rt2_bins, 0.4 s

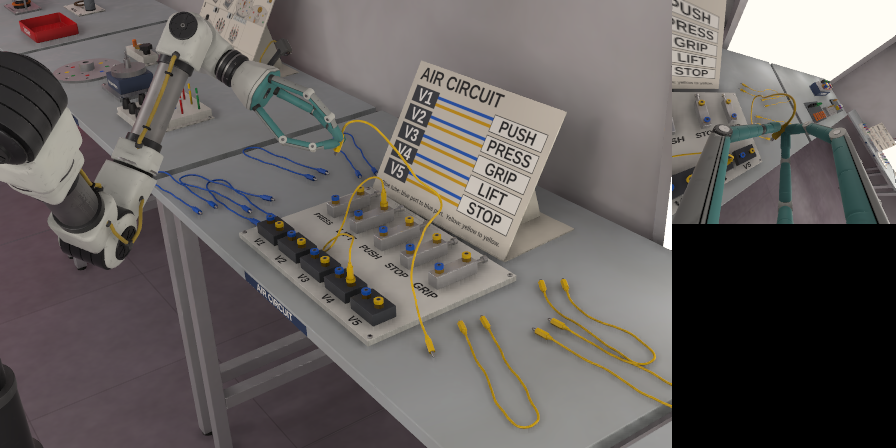R 529 -370 312, -4 -88 -47, -96 -9 26, 4, tips 0 -12 198, 5 5 197, -4 5 197. Base. Camera -690 -1006 902, 77 41 -48, 43 -90 -7

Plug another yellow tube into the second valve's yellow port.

0 155 173 95 104 122 182 225 128 123 130 133 131 132 123 131 132 128 128 128
